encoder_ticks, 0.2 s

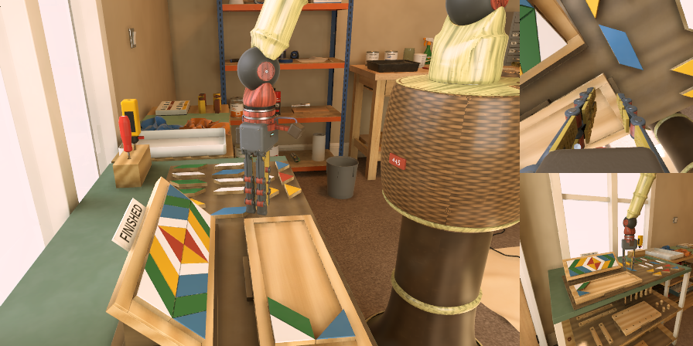R joints -3 30 39 86 2 24 44, 582 36 79, 0 1 -100, -67 -74 -1, 36. Torso joints 373. Base. Camera 837 759 445, -31 -88 -37, -94 34 -1
2011,2392,2492,3027,2067,2326,2544,36,373,0,0,2048

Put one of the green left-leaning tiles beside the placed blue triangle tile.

2075,2393,2493,3026,2046,2323,2459,36,373,0,0,2048
